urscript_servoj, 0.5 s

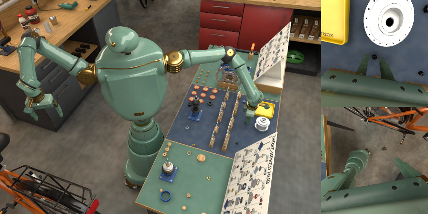R joints 18 138 -9 116 164 -93 39, 306 -419 1269, 0 0 -100, 0 -100 0, 110. L joints 76 97 -116 76 121 -57 -131, 217 679 886, 0 0 -100, 87 -49 0, 30. Torso joints 408. Base. Camera 1167 89 2143, -68 3 -73, 13 99 -8
servoj([0.3090, 2.4040, -0.1638, 2.0298, 2.8543, -1.6248, 0.6779]) # right
rq_move(0) # right
servoj([1.3220, 1.6869, -2.0160, 1.3321, 2.1051, -0.9921, -2.2888]) # left
rq_move(185) # left
set_torso([0.408])
set_base([0.000, 0.000, 0.0000])

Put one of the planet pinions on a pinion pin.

servoj([0.3073, 2.4044, -0.1629, 2.0293, 2.8543, -1.6246, 0.6781]) # right
servoj([1.3043, 1.6528, -2.0445, 1.3007, 2.1259, -0.9451, -2.3173]) # left
set_base([0.000, 0.000, -0.0004])
